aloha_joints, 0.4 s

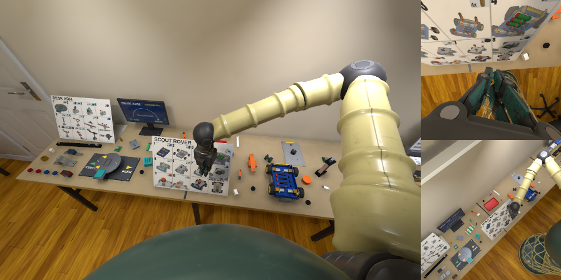R joints 100 38 64 128 83 69 -51, 536 -67 1007, 1 1 -100, -62 -78 -1, 7. Torso joints 808. Base. Camera 128 -14 1655, 66 -12 -74, -18 -98 0
[1.740, 0.664, 1.112, 2.241, 1.443, 1.204, -0.897, 0.06, 0.808, 0.000, 0.000, 0.000]

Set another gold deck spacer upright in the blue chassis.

[1.778, 0.929, 1.035, 2.331, 1.401, 1.219, -1.068, 0.00, 0.811, 0.000, 0.000, 0.000]
